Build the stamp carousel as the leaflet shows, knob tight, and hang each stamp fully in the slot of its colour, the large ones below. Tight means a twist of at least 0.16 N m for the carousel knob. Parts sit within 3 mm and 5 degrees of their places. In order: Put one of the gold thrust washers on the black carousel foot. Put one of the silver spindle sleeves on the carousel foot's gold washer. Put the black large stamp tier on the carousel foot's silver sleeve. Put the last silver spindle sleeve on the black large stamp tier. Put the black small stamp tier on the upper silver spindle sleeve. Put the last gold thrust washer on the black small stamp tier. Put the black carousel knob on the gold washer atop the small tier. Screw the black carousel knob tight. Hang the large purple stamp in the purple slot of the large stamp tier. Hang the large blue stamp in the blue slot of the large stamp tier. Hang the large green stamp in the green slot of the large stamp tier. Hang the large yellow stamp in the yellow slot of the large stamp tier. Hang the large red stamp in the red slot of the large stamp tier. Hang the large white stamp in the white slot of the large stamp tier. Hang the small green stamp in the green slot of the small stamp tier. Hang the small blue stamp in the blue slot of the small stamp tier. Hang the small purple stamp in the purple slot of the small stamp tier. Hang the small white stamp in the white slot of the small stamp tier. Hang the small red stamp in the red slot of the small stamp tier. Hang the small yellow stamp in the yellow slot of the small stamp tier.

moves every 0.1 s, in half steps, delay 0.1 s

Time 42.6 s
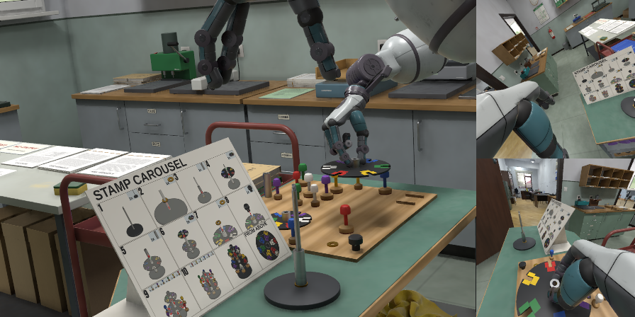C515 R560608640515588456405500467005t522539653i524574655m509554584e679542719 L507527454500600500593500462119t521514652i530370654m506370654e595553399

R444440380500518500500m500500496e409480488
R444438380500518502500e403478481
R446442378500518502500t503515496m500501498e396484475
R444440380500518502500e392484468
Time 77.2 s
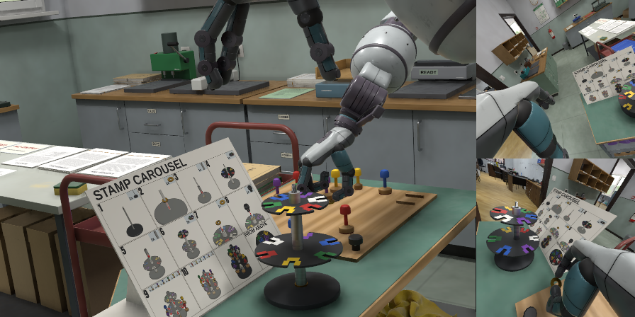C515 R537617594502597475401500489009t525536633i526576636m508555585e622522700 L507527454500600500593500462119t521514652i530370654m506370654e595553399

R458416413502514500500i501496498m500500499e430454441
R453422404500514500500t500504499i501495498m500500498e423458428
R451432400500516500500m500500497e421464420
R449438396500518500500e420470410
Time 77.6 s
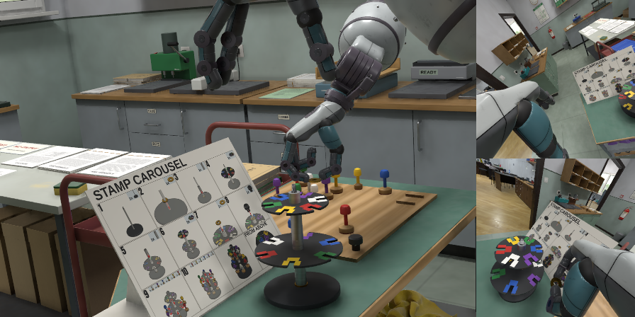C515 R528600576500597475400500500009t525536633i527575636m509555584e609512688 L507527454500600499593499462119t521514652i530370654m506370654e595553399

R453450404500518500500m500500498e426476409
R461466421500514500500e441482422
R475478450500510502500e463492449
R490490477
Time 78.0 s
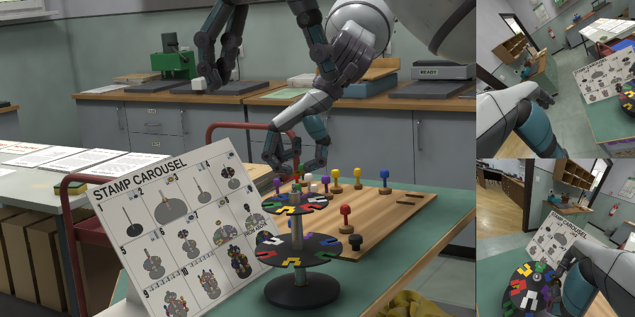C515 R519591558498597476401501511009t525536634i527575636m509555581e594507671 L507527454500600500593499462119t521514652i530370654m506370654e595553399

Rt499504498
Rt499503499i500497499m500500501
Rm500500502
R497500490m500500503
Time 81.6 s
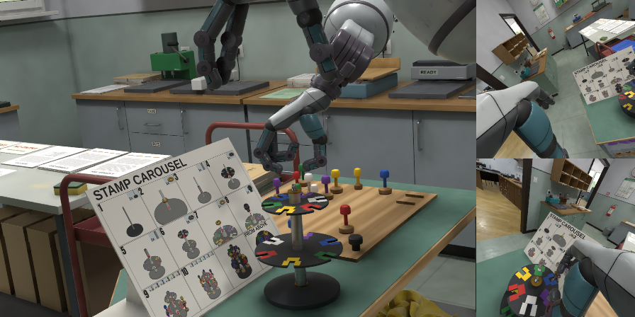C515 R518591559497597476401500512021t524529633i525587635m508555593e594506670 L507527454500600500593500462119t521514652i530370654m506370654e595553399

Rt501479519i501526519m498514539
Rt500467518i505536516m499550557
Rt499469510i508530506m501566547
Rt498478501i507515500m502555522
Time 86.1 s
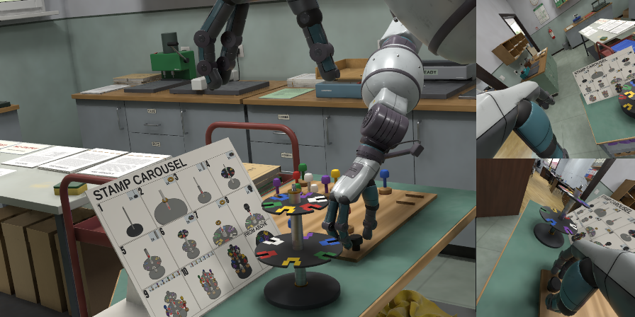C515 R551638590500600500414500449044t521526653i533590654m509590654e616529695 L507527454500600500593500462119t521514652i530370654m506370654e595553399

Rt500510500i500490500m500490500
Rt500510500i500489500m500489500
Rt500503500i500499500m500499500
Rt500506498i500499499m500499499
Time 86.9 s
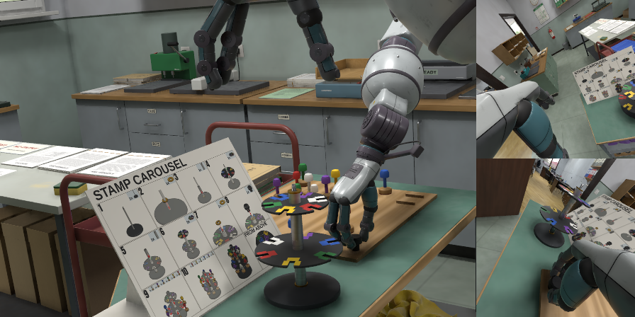C515 R551639590500600500414500449024t522537653i533582655m509582654e616529695 L507527454500600500593500462119t521514652i530370654m506370654e595553399

R500404500e510418503
R502390498e514406501
R500382500e516398495
R498382498e520396495
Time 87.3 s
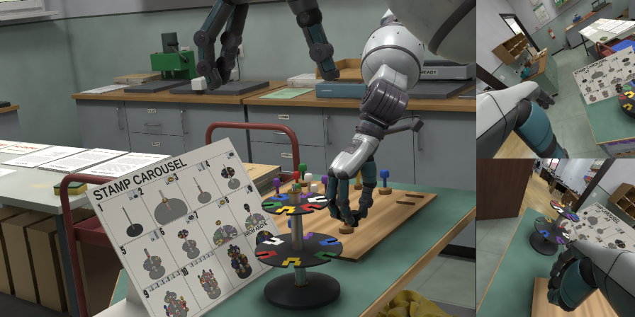C515 R551622590500600500414500449024t522537653i533581654m509581654e618515696 L507527454500600500593500462119t521514652i530370654m506370654e595553399

R493386491e515396485
R485390483500494498500
R474410472502478498500
R466434466502460498500
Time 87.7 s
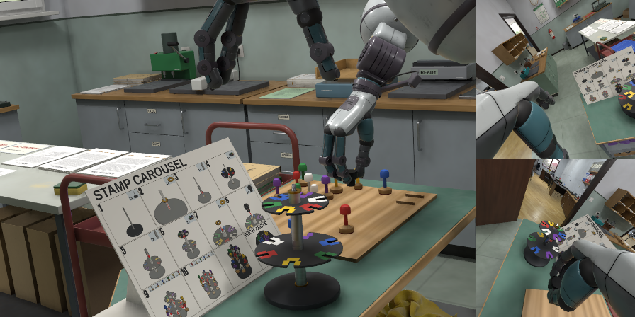C515 R550598588500600500414499448024t522537653i533581654m509581654e621494694 L507527454500600500593500462119t521514652i530370654m506370654e595553399

R459450459500454498500
R453456455498454500500
R449462450498454500500e459544487
R450462448500452500500
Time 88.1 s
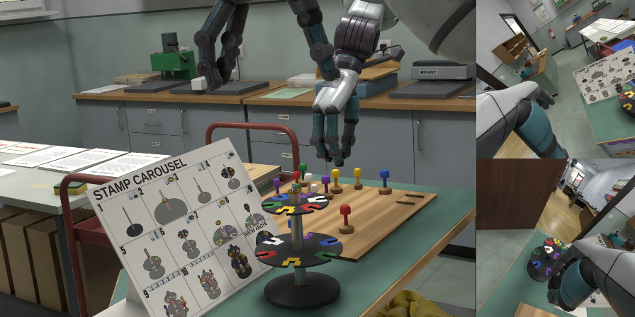C515 R543587580500600501433500426024t522537653i534581654m509581654e617480683 L507527454500600500593500462119t521514652i530370654m506370654e595553399

R448464448498448500500
R446462446498448500500
R450474444498448498500
R450478444500448500500e432562443
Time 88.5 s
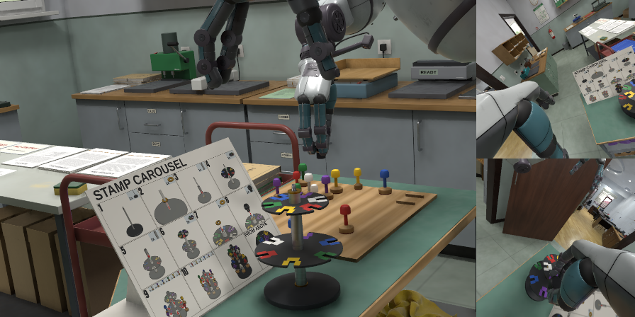C515 R532579569500600500463500407024t522537653i534581654m509581654e605497681 L507527455500600499593500462119t521514652i530370654m506370654e595553399

R448488444500448500500e429558429
R446494444500448500500e428552417
R446508442500448500500e427556405
R442518440500448500500e429552393
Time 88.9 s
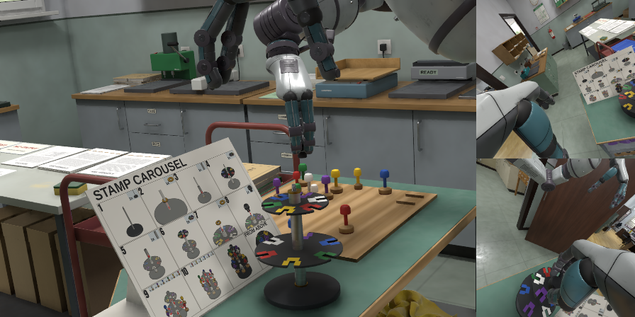C515 R521575558500600500499500400024t522537653i533581654m509581654e591510667 L507527454500600499593500462119t521514652i530370654m506370654e595553399

R446524442500452500500e438544389
R454530449502456500500
R470522466502470502500
R487512483
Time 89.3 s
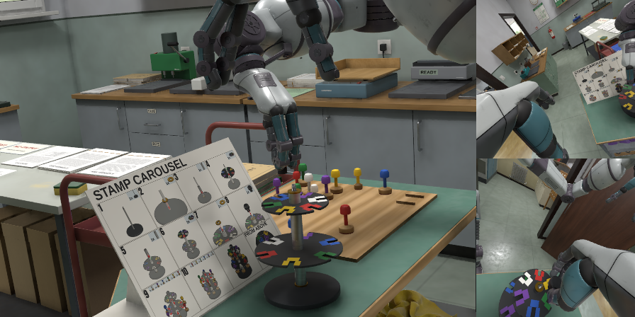C515 R511580547501600499534499406024t522537653i533581654m509581654e578520646 L507527454500600499593499462119t521514652i530370654m506370654e595553399

R498502500502498502500
hold
hold
R508502505
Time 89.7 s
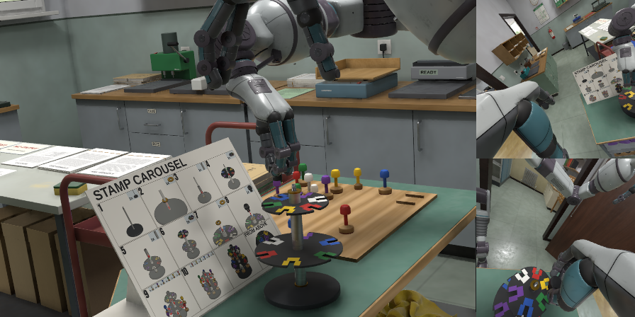C515 R509581545500600500539500408024t522537653i533581654m509581654e576521641 L507527454500600500593500462119t521514652i530370654m506370654e595553399

R521504512
R533506518
R537510521e517498539
R529514518e512500529
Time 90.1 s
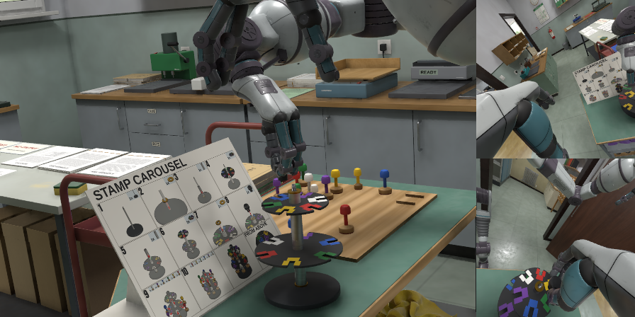C515 R513582546500600500539500408024t522537653i533581654m509581654e578521645 L507527454500600500593500462119t521514652i530370654m506370654e595553399

R513516509e507506517
R502522500e500512502
R498522498
R500516500
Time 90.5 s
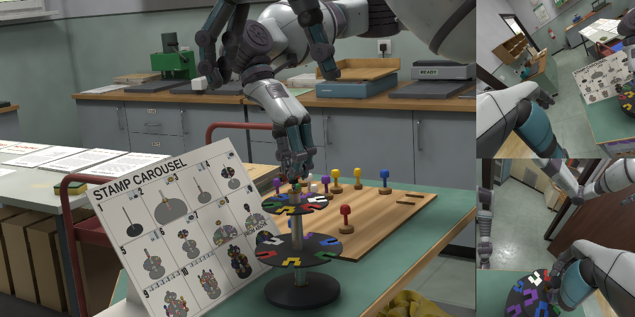C515 R516585549500600500539500408024t522536653i533581654m509581654e580522649 L507527454500600500593500462119t521514652i530370654m506370654e595553399

Rt500510498m499497500
hold
R498502502
Rt501508498i499494498m500494498
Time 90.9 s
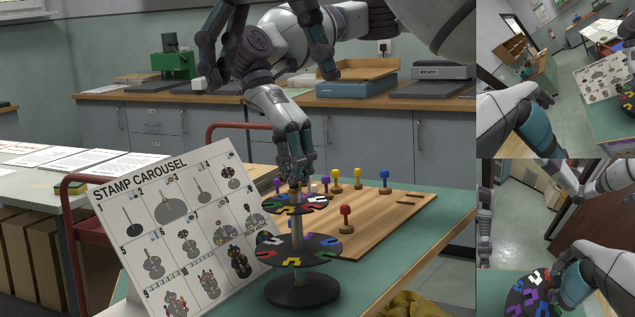C515 R516587548500600500539500408023t521538653i534581655m509582655e580523649 L507527454500600500593500462119t521514652i530370654m506370654e595553399

R500502502
R500504502
R500506502
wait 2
R500504502500522500500
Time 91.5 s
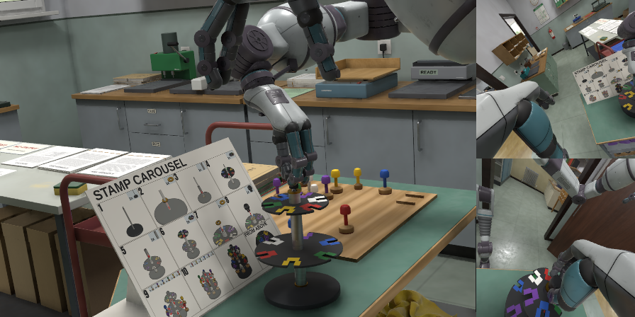C515 R516587548500600500539500408023t521538652i534581654m508581654e580523649 L507527454500600500593500462119t521514652i530370654m506370654e595553399

R500502502500546500500e521478542
R500502504500570500500
R500502504500584500500e536432557
R500502504498586500500
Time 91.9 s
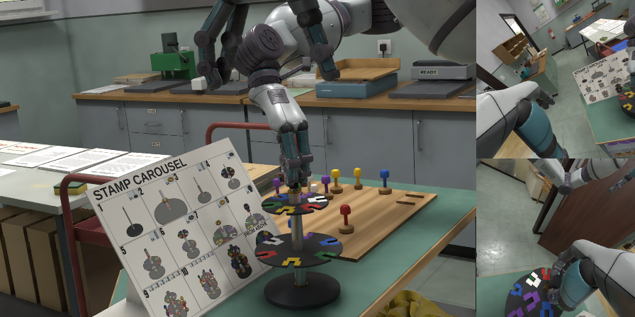C515 R517587548500600501512501401023t521537652i534581654m509581654e583519656 L507527454500600500593500462119t521514652i530370654m506370654e595553399

R500502502498580502500e531388518
R500504504498570502500
R498504502500562502500e520386475
R498504504500554502500e514418475
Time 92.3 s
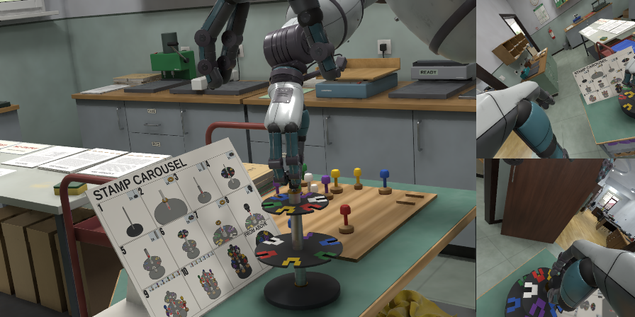C515 R517587548500600500458501409023t521537652i534581654m509581654e589498659 L507527454500600500593500462119t521514652i530370654m506370654e595553399

R498504504500548502500e509446481
R498504504500542500500e504486498
R498502504500542500500e500494496
R498504504500542502500
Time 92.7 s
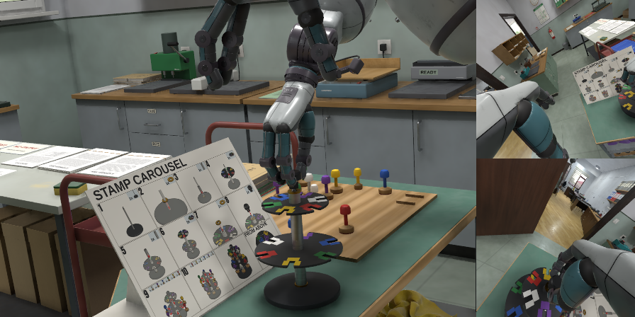C515 R517587548501600500430500429023t522537653i534581654m509581654e591487656 L507527454500600500593500462119t521514652i530370654m506370654e595553399

R498502502502544502500
R498504502502558500500e486534499
R498504502502578500500e474566498
R496504504500596502500
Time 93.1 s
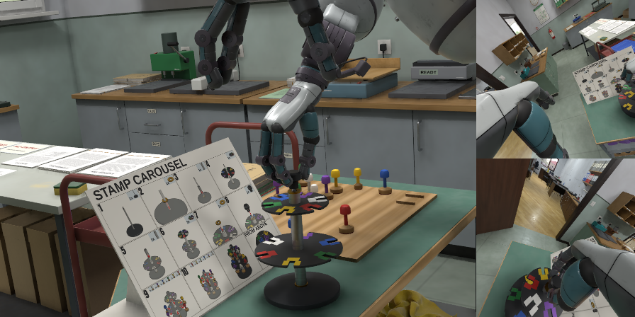C515 R517587548501600500410501456023t522537653i534581654m509581654e589488654 L507527454500600500593500462119t521514652i530370654m506370654e595553399

R496504502502604502500
R496504502504608502500e459496403
R498504500504608500500
R498502502504586500500m500498499e468500410
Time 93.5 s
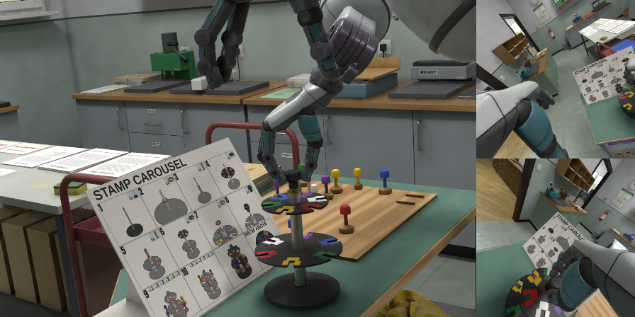C515 R517587548500600498403501524023t522536653i534580654m509579654e582494644 L507527454500600499593500462119t521514652i530370654m506370654e595553399

R498502504504558500500e478518446
R498502504504540500500e480538469
R498502504502534500500e481554483
R498504504502522498500
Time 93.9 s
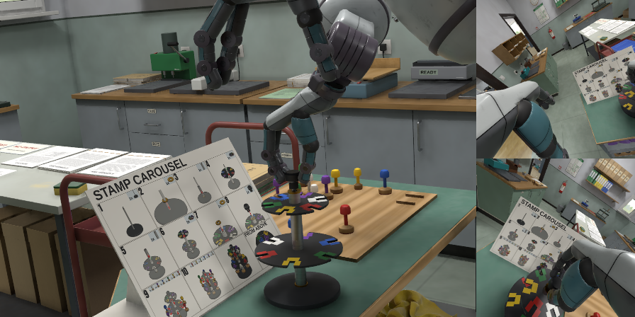C515 R517587548500600499425500566024t521535653i534580654m509579654e577498633 L507527454500600500593500462119t521514652i530370654m506370654e595553399

R498502504502510498500
hold
hold
R500502502502504500500t501509498i499496499e496516498
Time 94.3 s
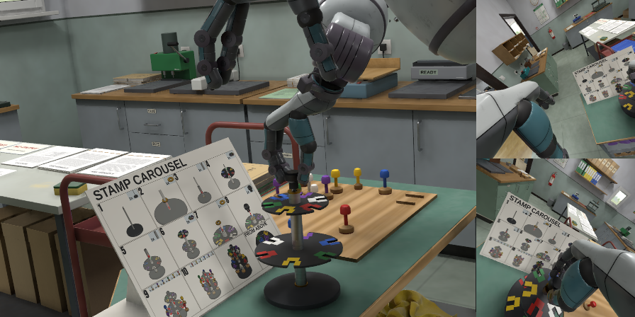C515 R517587547500600499432501573024t521535653i533580654m509579654e576503631 L507527454500600500593500462119t521514652i530370654m506370654e595553399

R500502500502508500500t501504500i500499500m500499500e492530493
R500502500502508500500t500499500i500501500m500501500
hold
Rt500499500i500501500m500501500
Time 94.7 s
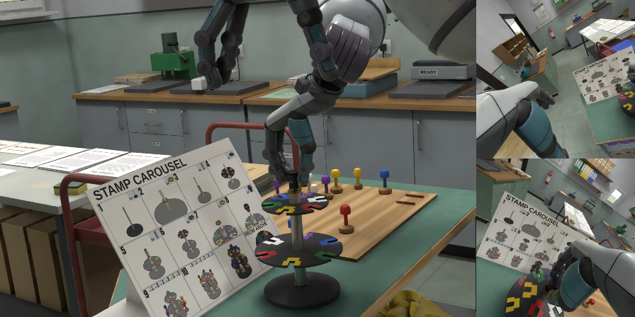C515 R517587547500600500435500576025t521535653i534580654m509580654e575507631 L507527454500600500593500462119t521514652i530370654m506370654e595553399

R500502500500496500500i500501500m500501500
R500502500500478500500t500498500i500503500m500503500e504512524
R500502500500456500500t500494500i500507500m500507500
R502502502500428500500t501493500i500507500m500508500
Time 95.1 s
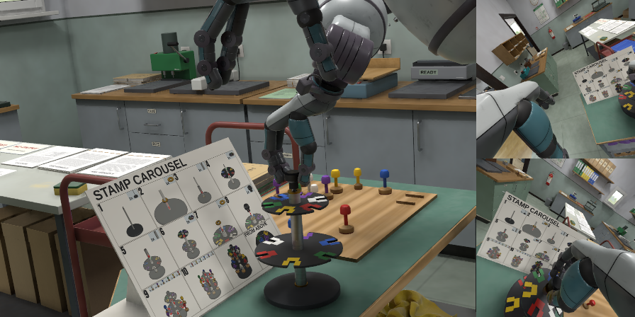C515 R517588547500600500431500572028t520533653i534582654m509581654e575507632 L507527454500600500593500462119t521514652i530370654m506370654e595553399

R502498504498404500500e536490593
R504498504498392500500
R502498504498392500500e545504599
R502500504498398500500i500501501
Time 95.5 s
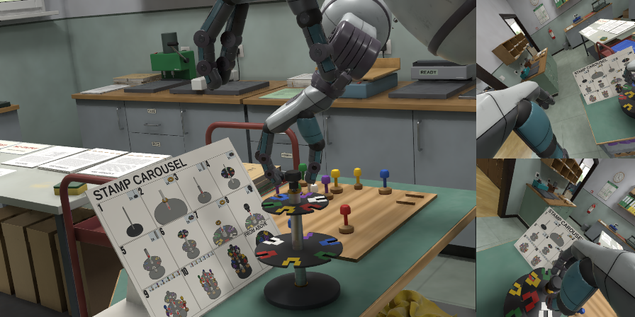C515 R517588548500600501402500520042t521526653i534589654m509589654e581507648 L507527454500600500593500462119t521514652i530370654m506370654e595554399

R498498504496404500500m500501501e539510573
R498500502496414500500
R498498502496424500500
R500500502496432498500
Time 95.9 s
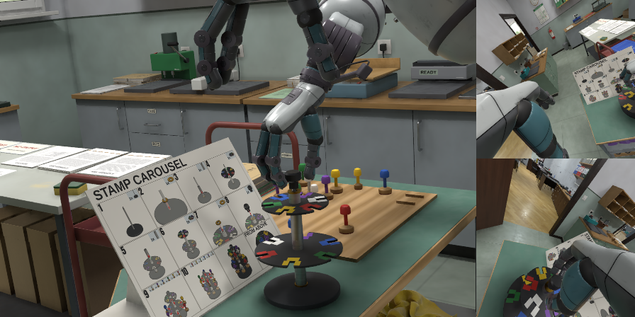C515 R517588548499600502411500454043t521526653i534590655m509590655e588508662 L507527454500600500593500462119t521514652i530370654m506370654e595553399

R498500502496436498500
R496500502496438498500
R498500500498438498500
R498498500498436498500
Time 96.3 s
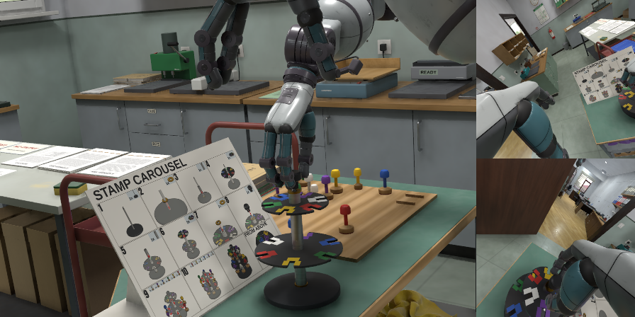C515 R517588549500600501441500419043t521526653i534590655m509590655e590514666 L507527454500600500593500462119t521514652i530370654m506370654e595553399

R498500500498430498500
R498500500498422498500
R498500498500416498500
R496500498500408498500e459546423
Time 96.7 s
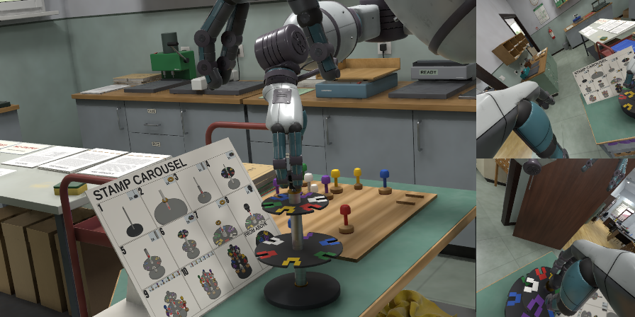C515 R517588549499600500486500401043t521526653i534590655m509590655e587529663 L507527454500600500593500462119t521514652i530370654m506370654e595553399

R496500496500398498500
R496500496500392498500e450512386
R498500494502390498500
R498498496504404498500e460486387
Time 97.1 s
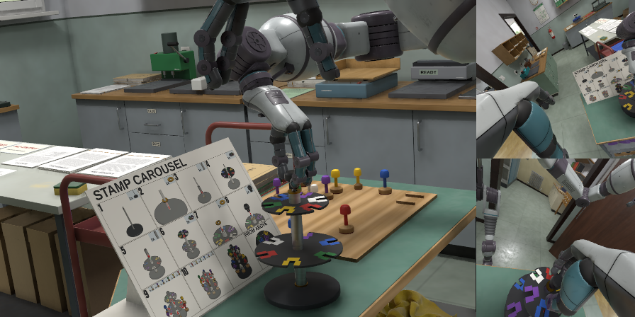C515 R516588549499600499552499415043t521526653i534590655m509590655e578536646 L507527454500600499593499462119t521514652i530370654m506370654e595553399

R500498494504424498500e470474408
R500498498504440500500e481458430
R500496498502450500500
R500496498502468500500e491478459
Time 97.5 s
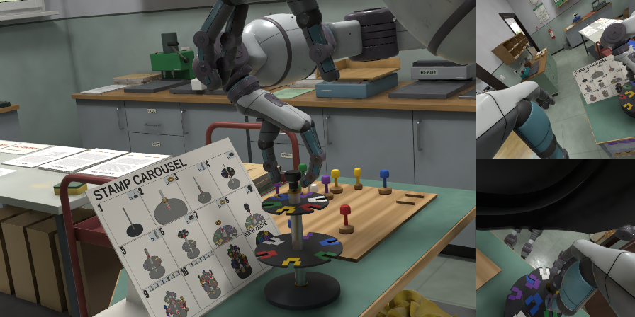C515 R516588548500600499590500457043t521526653i534590655m509590655e572532628 L507527454500600500593500462119t521514652i530370654m506370654e595553399

R500502498502486498500
hold
R500502500502500500500
Rt500501500i500498500m500499500
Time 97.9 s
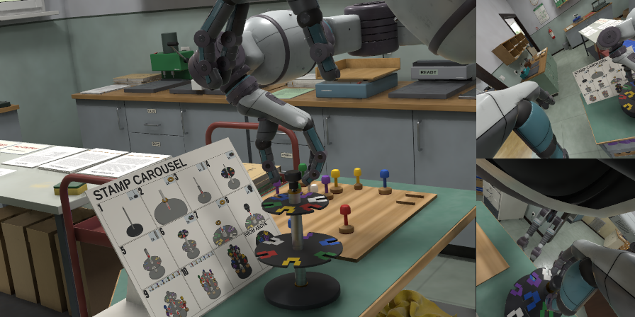C515 R516588548501600499596499471043t521526653i534590655m509590655e571530623 L507527454500600500593500462119t521514652i530370654m506370654e595553399

R502498498500496500500t500504500i500494500m500495500
R504498498500492500500t500508500i500491500m500492500
R504500496500492500500t500510500m500489500
Rt500510500i500493499m500494499
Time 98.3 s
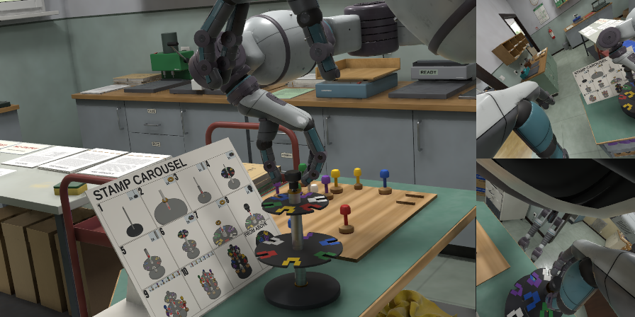C515 R516588548500600500596500473035t521530653i534585655m509586655e571530622 L507527454500600500593500462119t521514652i530370654m506370654e595553399

Rt500503500i500495499m500494499
Rt500501499i500497499m500499499
R500500500500514500500t500505498i499496499m500496498
R500500500500536500500t501511497i499495499m500495498
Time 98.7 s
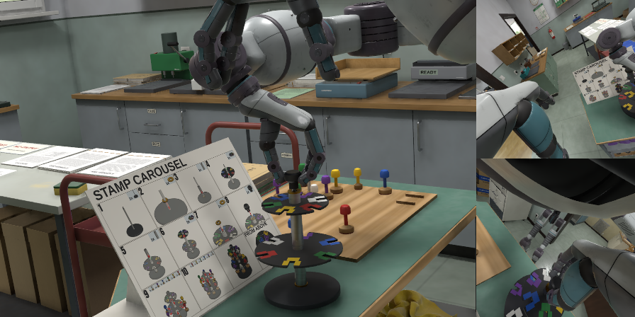C515 R517588548500600500597500475025t522534654i534579655m509580655e571530622 L507527454500600500593500462119t521514652i530370654m506370654e595553399

R498500502500566500500t501508498i499497499m500496499e515504569
R498500504500590500500i499496499
R500500506498604500500t500508498m500496499e536502617
R500500506498608502500t500509498i499494499m500495498
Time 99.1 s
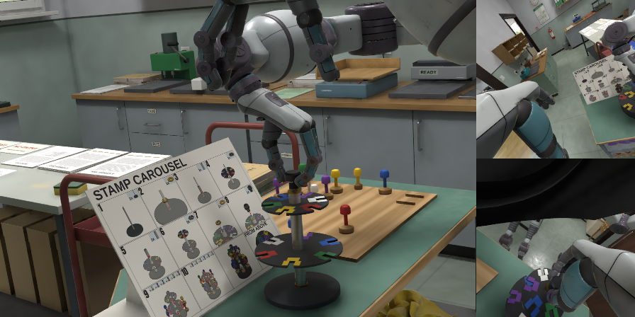C515 R516588548500600501579501438024t522535653i534579655m509580654e574531633 L507527454500600500593500462119t521514652i530370654m506370654e595554399

R500500506498608502500t501510498m500494498e550482618
R500500504496604502500i499493498
R500500504496596502500e544448585
R500500504496586502500
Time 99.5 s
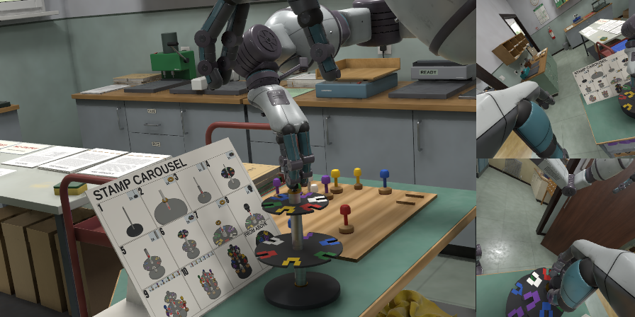C515 R517588548500600502515502401024t522536653i534579655m509580654e582527655 L507527454500600500593500462119t521514652i530370654m506370654e595554399

R500500504498578502500
R500500504498570502500e525408520
R500500504498564502500
R500500504500558502500
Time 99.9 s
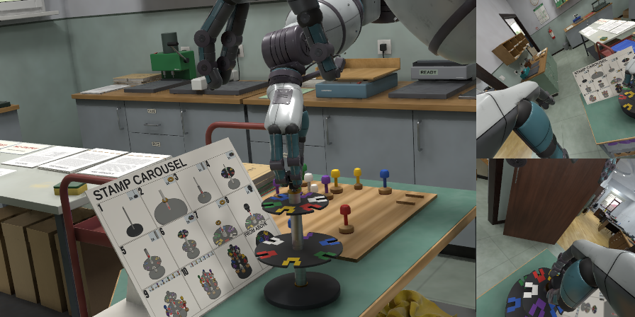C515 R517588548501600500460501408023t522536653i534579655m509580654e588511663 L507527454500600500593500462119t521514652i530370654m506370654e595553399

R500502504500556502500
R500502504500556502500
R502502504502558502500e499464480
R502502502502564500500e491502485
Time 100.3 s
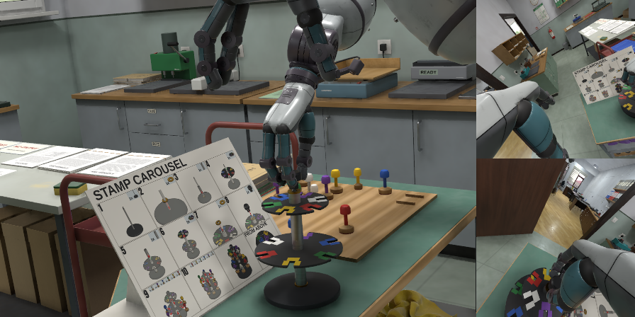C515 R517588548501600499427500431023t522536653i534579655m509580655e590495660 L507527454500600500593500462119t521514652i530370654m506370654e595553399

R500502502502574500500e481536487
R500502502502586502500e474538474
R500502502502594502500
R500502500504602502500e460500417
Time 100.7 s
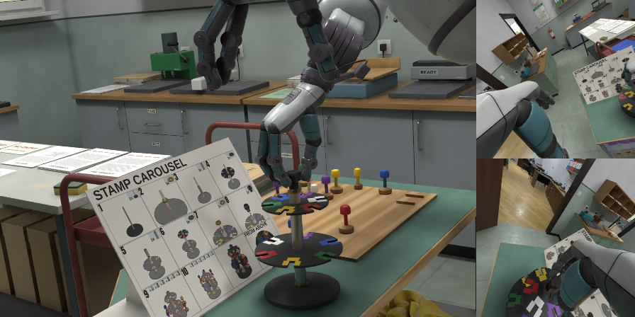C515 R517588548501600499403501475023t522536653i534580655m509580654e587499656 L507527454500600500593499462119t521514652i530370654m506370654e595553399

R500502500504606500500
R500502500504606500500e459498395
R498502500504604500500e459528401
R500500500504590500500e461576425
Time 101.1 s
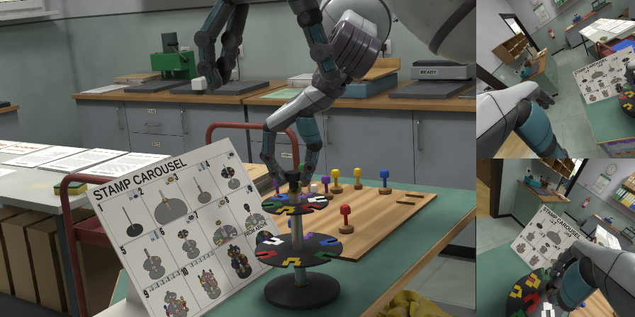C515 R517588547500600498411501546023t522536653i534579655m509580654e579500640 L507527454500600500593500462119t521514652i530370654m506370654e595553399

R500502500504576498500e468594446
R500502502504560498500
R500500500504548498500
R502500500504528500500
